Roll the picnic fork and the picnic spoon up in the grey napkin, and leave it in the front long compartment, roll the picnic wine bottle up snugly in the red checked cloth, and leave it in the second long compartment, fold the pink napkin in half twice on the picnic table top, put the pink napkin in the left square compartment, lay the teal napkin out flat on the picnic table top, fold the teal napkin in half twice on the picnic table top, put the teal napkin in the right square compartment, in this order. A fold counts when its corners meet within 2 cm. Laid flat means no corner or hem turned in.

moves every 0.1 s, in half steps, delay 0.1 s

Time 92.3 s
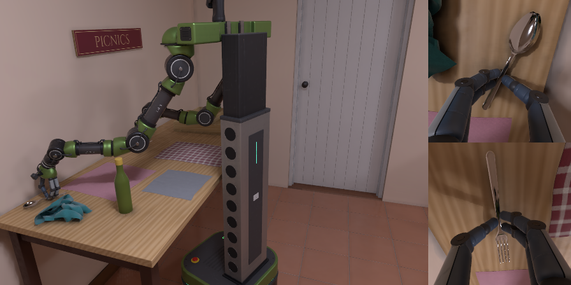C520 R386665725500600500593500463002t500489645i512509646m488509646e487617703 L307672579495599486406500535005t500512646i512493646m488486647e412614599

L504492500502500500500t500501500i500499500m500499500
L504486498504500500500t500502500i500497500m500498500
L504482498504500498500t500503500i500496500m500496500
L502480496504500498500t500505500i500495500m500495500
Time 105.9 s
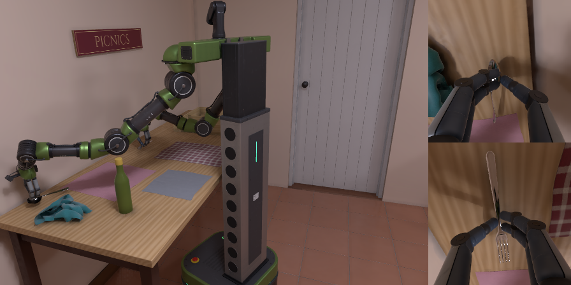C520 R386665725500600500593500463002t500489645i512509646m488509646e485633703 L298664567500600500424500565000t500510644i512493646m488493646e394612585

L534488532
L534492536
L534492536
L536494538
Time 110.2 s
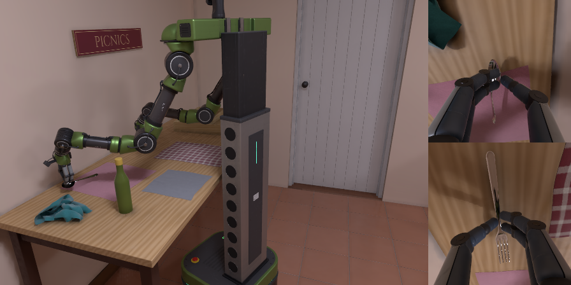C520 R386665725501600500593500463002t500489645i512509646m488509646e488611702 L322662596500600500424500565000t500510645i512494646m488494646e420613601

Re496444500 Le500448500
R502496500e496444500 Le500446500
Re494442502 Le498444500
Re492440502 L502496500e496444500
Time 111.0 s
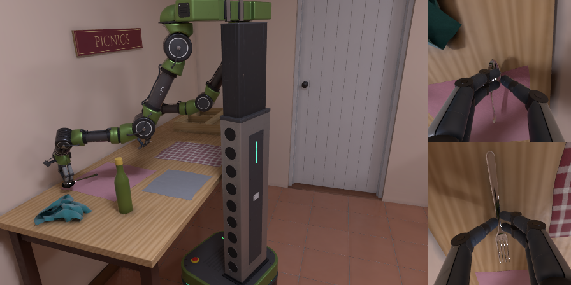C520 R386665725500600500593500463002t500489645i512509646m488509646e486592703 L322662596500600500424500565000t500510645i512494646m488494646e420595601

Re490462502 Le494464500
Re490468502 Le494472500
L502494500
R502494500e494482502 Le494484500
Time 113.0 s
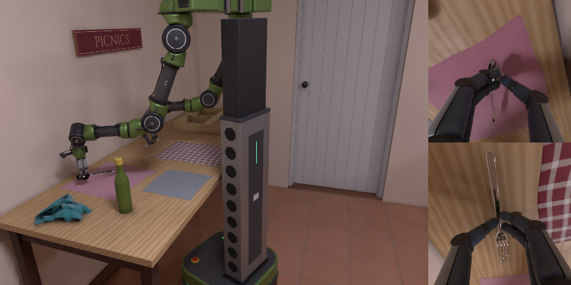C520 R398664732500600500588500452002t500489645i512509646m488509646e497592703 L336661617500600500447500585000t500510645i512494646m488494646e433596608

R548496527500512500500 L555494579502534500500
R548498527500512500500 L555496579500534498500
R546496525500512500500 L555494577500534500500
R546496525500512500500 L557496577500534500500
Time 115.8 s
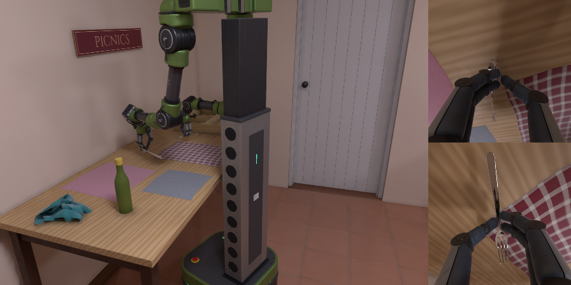C520 R452663759500600500561500421002t500489645i512509646m488509646e533601695 L397661701500600500572500570000t500510645i512494645m488494646e445597628

R534498512500506500500 L536498540502522500500
R530500510500506500500 L530498534502518498500
R524500506 L524498526502516498500
R516500504 L518496520500512500500
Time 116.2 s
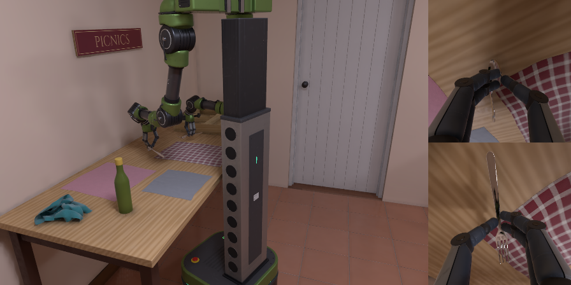C520 R457663761500600500558500418002t500489645i512509646m488509646e536601693 L403661708501600500580500560000t500510645i512494645m488494646e445596632

R510498502502502500500 L512498512
L506498506500504500500
hold
L502498498
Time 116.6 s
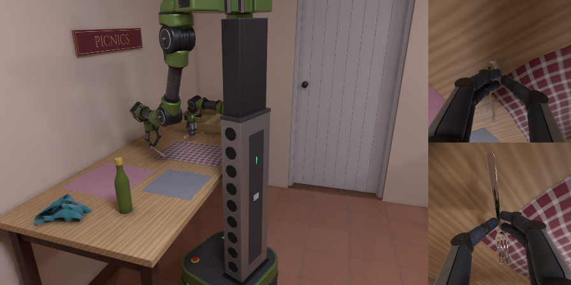C520 R459663762500600500557500418002t500489645i512509646m488509646e536601693 L405661710501600500582500557000t500510645i512494645m488494646e444596633

hold
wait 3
R498500498 L500500498
hold
hold
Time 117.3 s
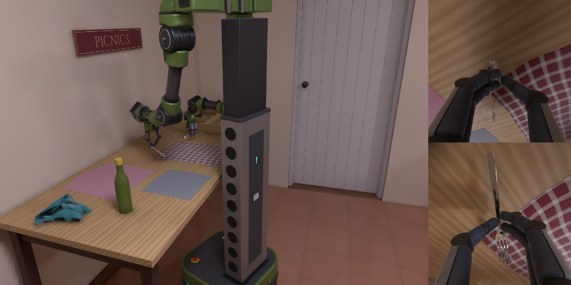C520 R459663762500600501557500418002t500489645i512509646m488509646e536601693 L405661710501600500583499556000t500510645i512494645m488494646e444596633

L500498498i500506497m500508496
R502498498
hold
hold
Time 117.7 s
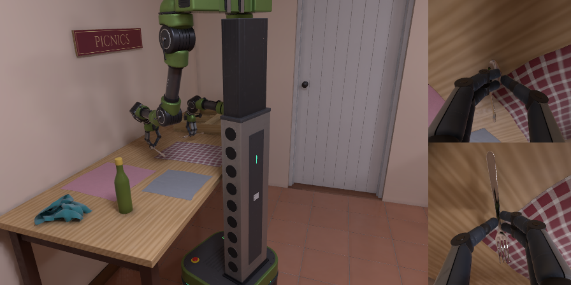C520 R459663762500600501557501418002t500489645i512509646m488509646e536601693 L405661710501600500583499556000t500510645i512494645m488494646e444596633

B498501501
B491504505
L502498496 B481509512
R502494492500500500500 B471513518
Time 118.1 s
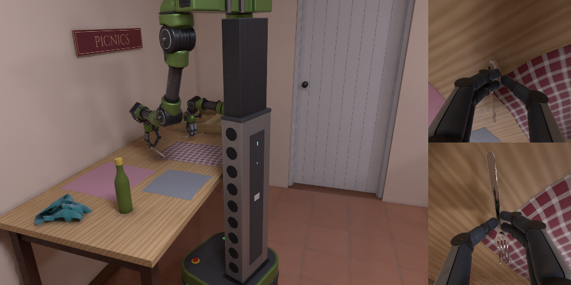C520 R458664758500600500558500419002t500489645i512509646m488509646e537601689 L405661705501600499582500558000t500510645i512494645m488494646e446596628

R504492488 B463517523
B455520527
B449523531
B444524534
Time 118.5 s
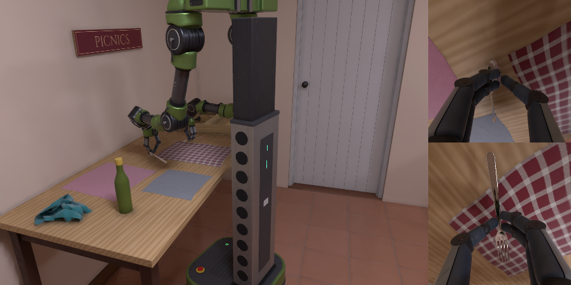C520 R458663733500600500565500424002t500489645i512509646m488509646e542601672 L410661676501600500577499564000t500510645i512494645m488494646e457596603

B441525536
B439526537
B439526537
B441525536
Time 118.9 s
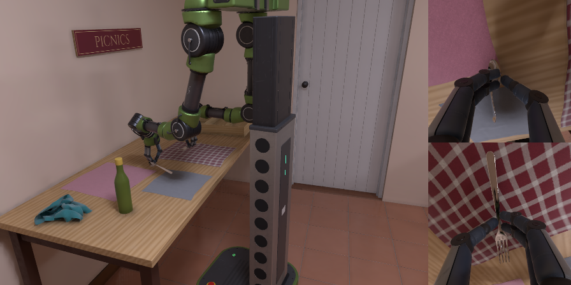C520 R461663701500600500573500431002t500489645i512509646m488509646e552601650 L420661639501600500569499572000t500510645i512494645m488494646e475596572

B445524534
B450522531
B457519527
B465516522
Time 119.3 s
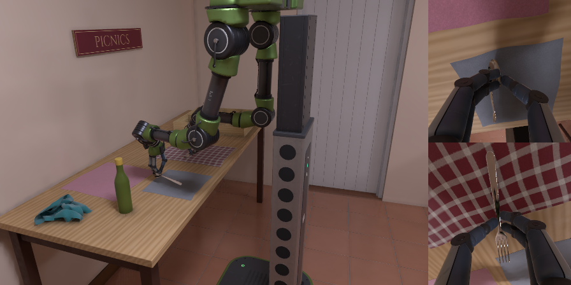C520 R467663674500600501579500439002t500489645i512509646m488509646e561601632 L431660608501600501562499579000t500510645i512494645m488494646e492596547

B474512516
B483508511
B493503505
hold
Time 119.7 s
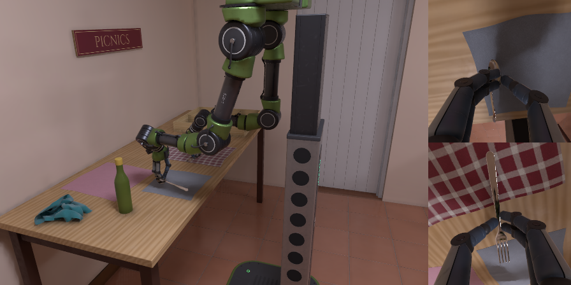C520 R470663664500600501581500442002t500489645i512509646m488509646e565601626 L436660597500600501559499581000t500510645i512494645m488494646e499596538

hold
hold
hold
hold
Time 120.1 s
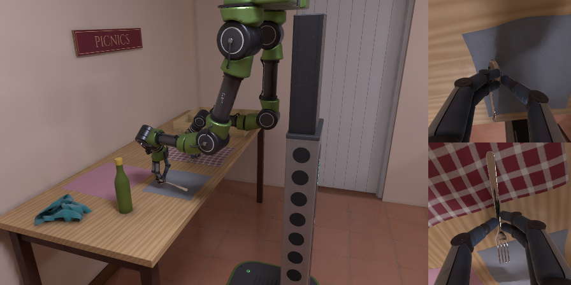C520 R469663665500600500581500441002t500489645i512509646m488509646e565601626 L435661598501600500559499581000t500510645i512494645m488494646e499596539

hold
hold
hold
hold
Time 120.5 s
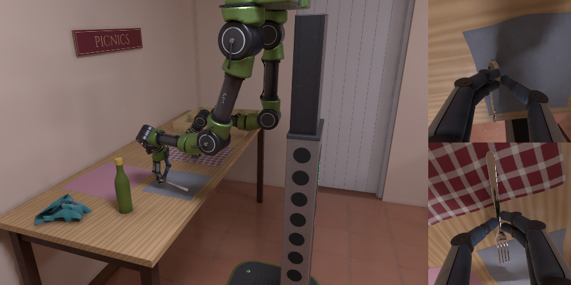C520 R469663664500600500581500441002t500489645i512509646m488509646e565601626 L436661598501600500559499581000t500510645i512494645m488494646e499596539

hold
hold
hold
R502498500 L504498502500504502500
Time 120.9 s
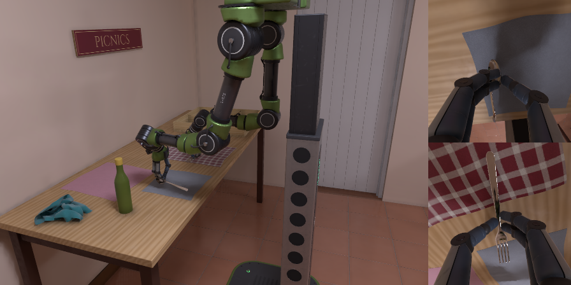C520 R469663665500600500581500441002t500489645i512509646m488509646e565601626 L436661598501600500559499581000t500510645i512494645m488494646e499596539

R502498502 L506498506500508502500
R502498504 L508498512500514504500
R504498504 L510498516500520506500
R504498506 L512498522500526508500
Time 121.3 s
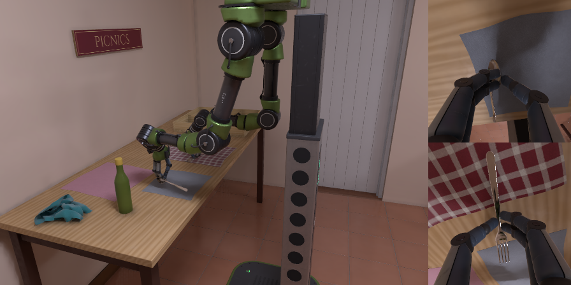C520 R469663665500600500581500441002t500489645i512509646m488509646e565601626 L437661599499600500564501576000t500510645i512494645m488494646e499596539

R506498506 L514498526500532510500
R506498508 L516500528500534512500
R506498508500502500500 L516500530500536512500
R504498510 L518500532500538512500
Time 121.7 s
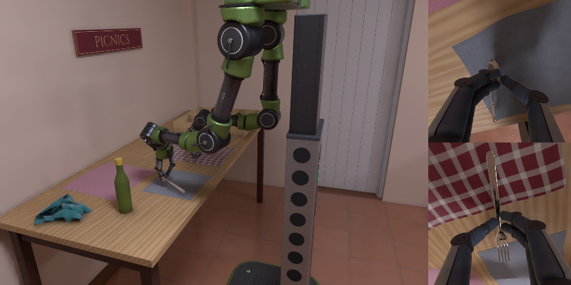C520 R470663667500600500581500441002t500489645i512509646m488509646e565601626 L439661604492600501577505563000t500510645i512494645m488494646e499595541

R504498510 L518500532500538512500
R504498512 L516502532500538512500
R506498512 L516502532500538512500
R506498512 L516502532500538512500
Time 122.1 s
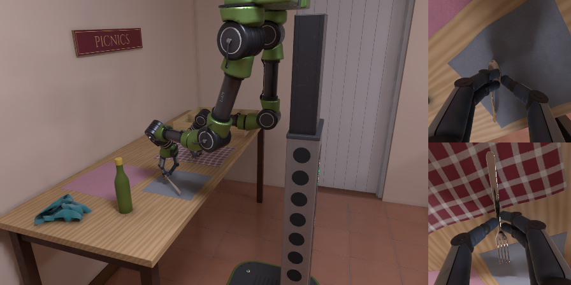C520 R471663669500600500581500441002t500489645i512509646m488509646e565601626 L441661610486599504589511545000t500510645i512494645m488494646e499595544

R508498512 L516502530500540512500
R506498512500502500500 L516502530498540512500
R506498514 L518500532496540512500
R508498516500504500500 L518500534494540514500
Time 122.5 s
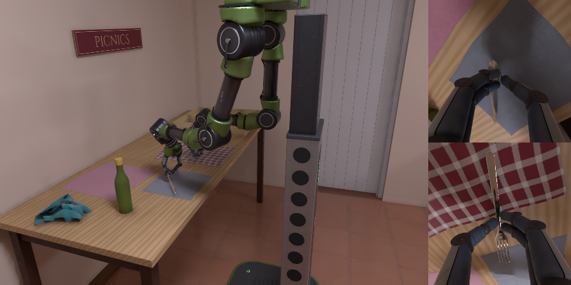C520 R471663671500600500580500440002t500489645i512509646m488509646e565601626 L444662615480598507596518523000t500510645i512494645m488494646e500594547

R510498518 L518502536494542516500
R510498520500504502500 L518504536492542516500
R510498522500504502500 L518506536492542516500
R510498520502504500500t500509496i500494497 L516504534492542516500
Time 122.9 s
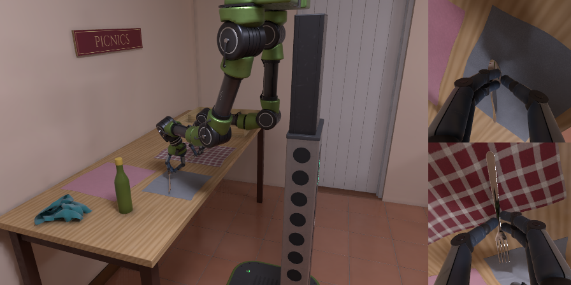C520 R473663674500600500579500439002t500489645i512509646m488509646e565601626 L446663621473596508596527499000t500510645i512494645m488494646e500593551

R508498518502504500500 L514506530492542516500
R506498514502504500500 L512508522492542516500
R504498510500504500500 L510510516492540514500
R504498506 L508510510496530512500
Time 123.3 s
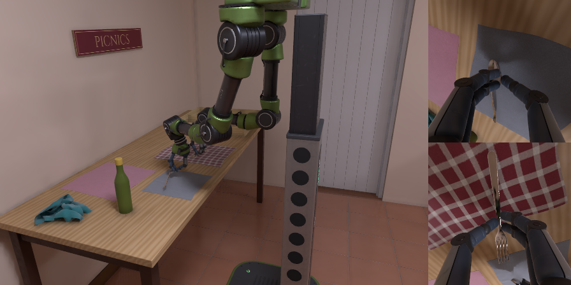C520 R474663677500600500577500437002t500490645i512509646m488509646e564601626 L448664626467594511590535475000t500510645i512494646m488494645e501592555

L506510506498518510500
L504512502
L504514500500502504500
L502514498502500504500
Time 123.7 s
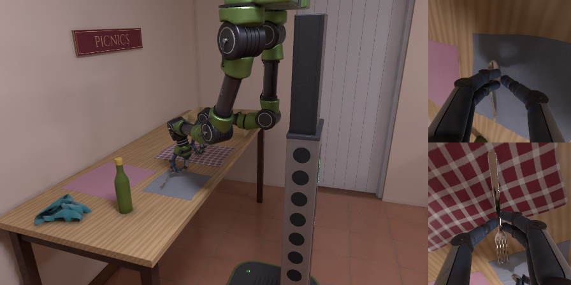C520 R474663678500600500577500436002t500490645i512509646m488509646e564601626 L449666627464592513586538467000t500510645i512494646m488494645e502592555

L502512498502500504500
L502510498
L502506498
L502504498
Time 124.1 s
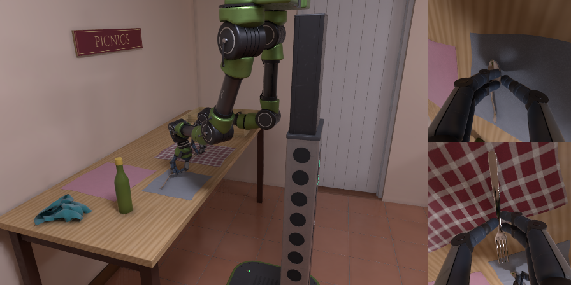C520 R474663678500600500577500436002t500490645i512509646m488509646e564601626 L449668627462592514586540468000t500510645i512494646m488494645e503592555

hold
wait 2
L502500498
L502502498
L502504496
